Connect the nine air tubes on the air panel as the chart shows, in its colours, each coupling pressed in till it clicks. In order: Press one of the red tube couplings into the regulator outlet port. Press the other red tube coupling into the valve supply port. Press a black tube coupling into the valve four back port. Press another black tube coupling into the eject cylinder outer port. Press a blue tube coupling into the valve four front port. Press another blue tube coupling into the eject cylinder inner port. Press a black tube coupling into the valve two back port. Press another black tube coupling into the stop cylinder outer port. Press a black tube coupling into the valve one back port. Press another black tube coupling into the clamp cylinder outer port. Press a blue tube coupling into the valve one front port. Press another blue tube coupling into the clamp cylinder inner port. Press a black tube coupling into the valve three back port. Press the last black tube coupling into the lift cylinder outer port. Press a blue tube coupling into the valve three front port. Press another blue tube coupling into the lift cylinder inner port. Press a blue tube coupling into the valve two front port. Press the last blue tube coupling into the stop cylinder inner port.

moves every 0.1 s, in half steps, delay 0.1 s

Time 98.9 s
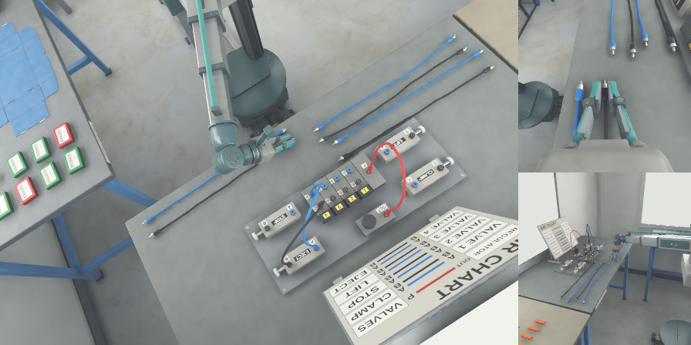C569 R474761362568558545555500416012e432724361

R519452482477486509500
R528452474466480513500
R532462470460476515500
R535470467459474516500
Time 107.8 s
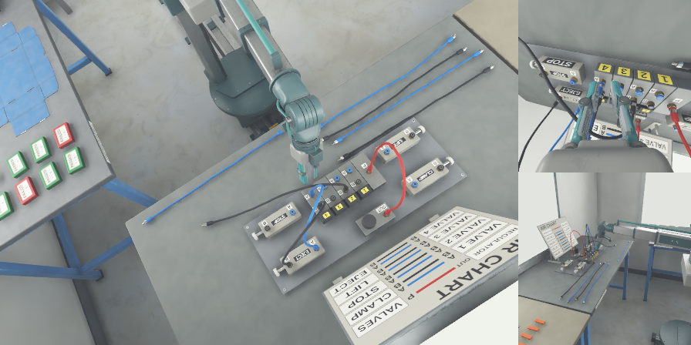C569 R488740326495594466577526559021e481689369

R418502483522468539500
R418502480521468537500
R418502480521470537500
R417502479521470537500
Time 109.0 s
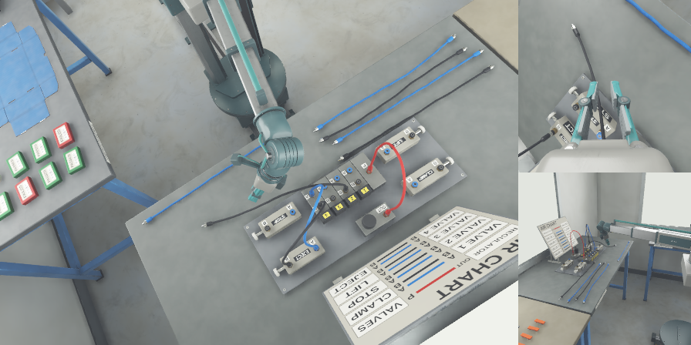C569 R450742315451586485519528594021e471694348

R425512467521468537500
R426512465521470537500
R428516464524470537500
R428520464524470537500
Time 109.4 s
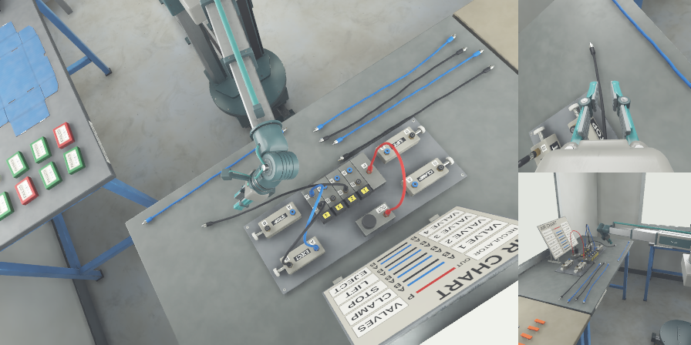C569 R439744310437576485498518598021e468700343

R432526466523472536500
R434532469519474531500
R444536474515480524500
R460534481509486516500
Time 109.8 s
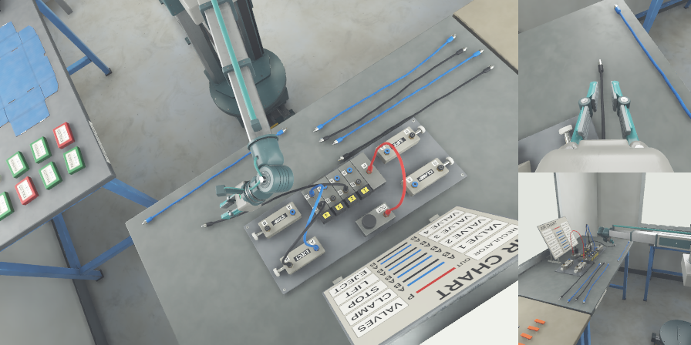C569 R428748305426565483481504598021e464708339

R475528489505492509500
hold
hold
hold
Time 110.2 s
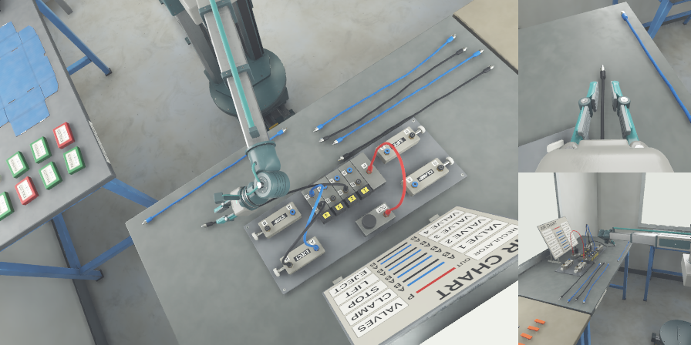C569 R424752303424562481477500597021e461715337

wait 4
R500502500
hold
hold
R493502498
R485504494
R467510489
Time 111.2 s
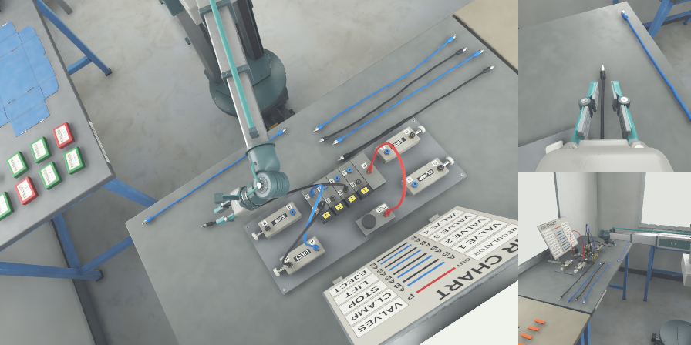C569 R424753303424562481476500597021e461715337

R453518485502500499500
R443526482502498499500
R443532482
R454534486502498499500
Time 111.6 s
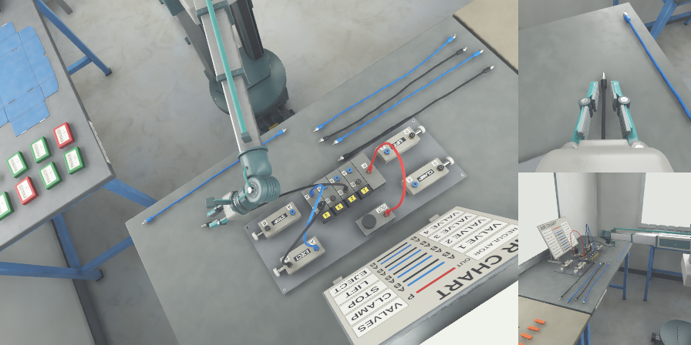C569 R417755300424562481476500597021e456717336

R465534490
R481528493
R489522496
R496514498
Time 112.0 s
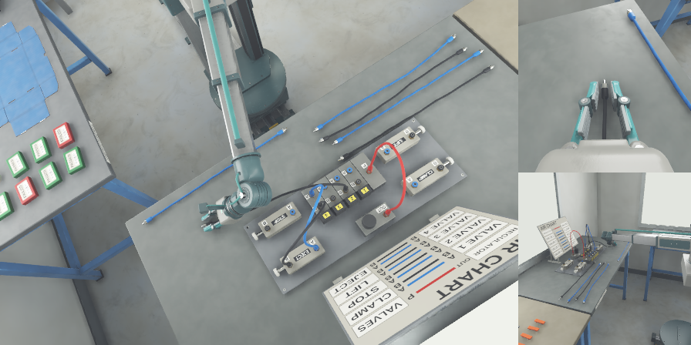C569 R412760299424563481476500597021e450721334

hold
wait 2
R500504500500500500490
R500504500500500500490
R500504500502500499490
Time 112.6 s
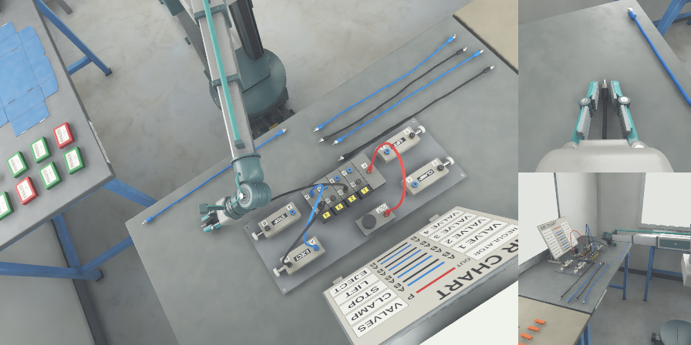C569 R411761299424562481476500597021e450722334

hold
R500504500502500499487
hold
hold
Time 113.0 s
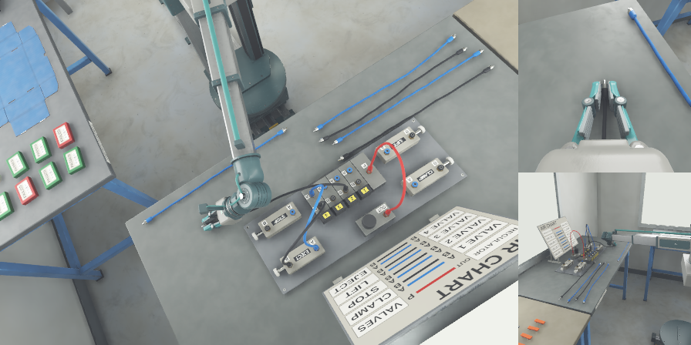C569 R411761299424563481475500597012e450722334

hold
R500500500
R500494500500500497500
R503480500499502496500
R508464501497506490500
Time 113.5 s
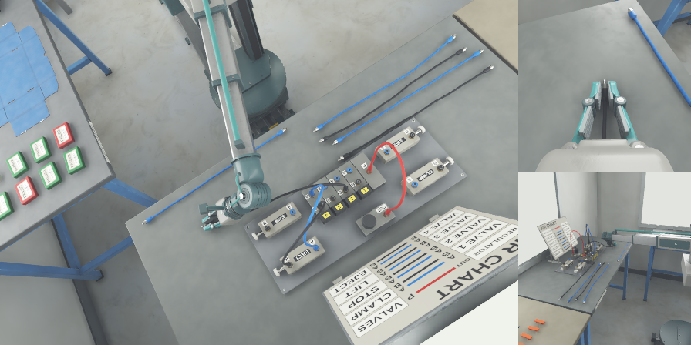C569 R412761299425563481475500597012e449722334

R514454501494510481500
R523452502494514474500
R528458500491516468500
R534466500490518464500
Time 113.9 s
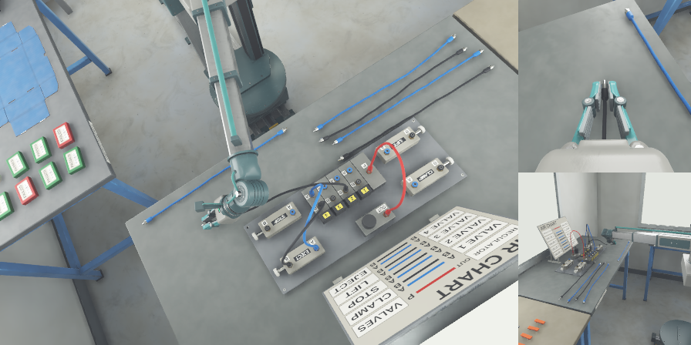C569 R413755299429568483480504598012e449714333

R534472500489520462500
R535478502488520461500
R534480500488520461500
R534486500489518462500
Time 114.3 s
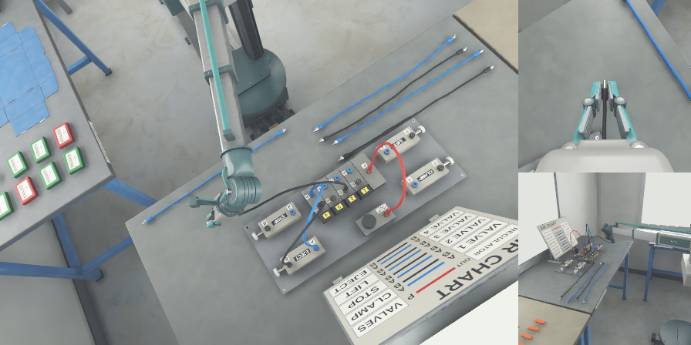C569 R418750299442580485491512599012e447704332

R528488500493514470500
R518492500496510480500
hold
hold
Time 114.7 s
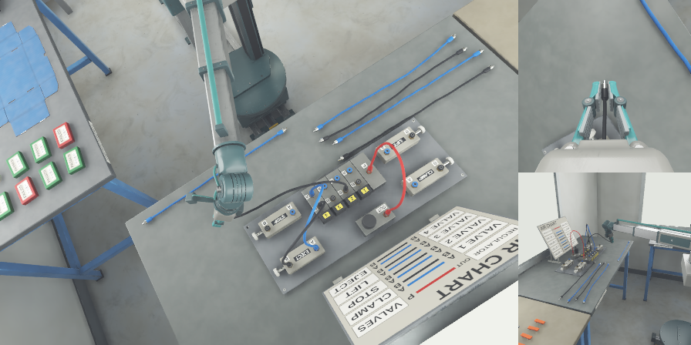C569 R423748299455588485502517598012e444698332

hold
hold
R510496499497506490500
R520492499492510478500
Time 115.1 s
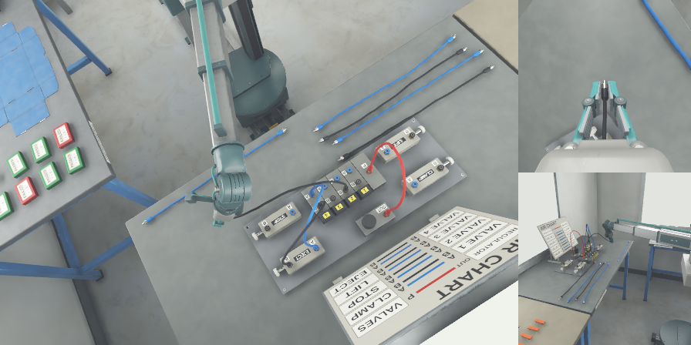C569 R423748299457589486503517598012e444698332

R530488498490516467500
R536484499488520461500
R538484499488522458500
R540482500489522457500
